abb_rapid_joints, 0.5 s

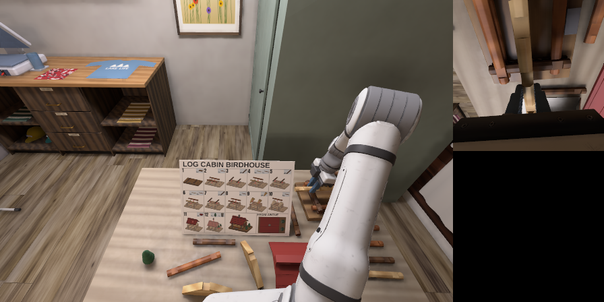R joints 32 44 98 15 45 47, 539 -249 95, 1 21 -98, -100 1 0, 19. Torso joints 615. Base. Head -4 42. Camera 7 145 793, 75 -5 -66, -6 -100 0
MoveAbsJ [31.8,44.5,98.1,15.2,44.7,47.4], vmax, fine, tool0;
g_MoveTo 19.0;
Set_torso [614.5];
Set_base [0.0,0.0,0.0];
Set_head [-3.6,41.6];

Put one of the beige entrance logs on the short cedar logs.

MoveAbsJ [40.7,44.1,100.3,13.1,44.3,39.8], vmax, fine, tool0;
g_MoveTo 10.0;
Set_base [-0.1,0.0,0.0];
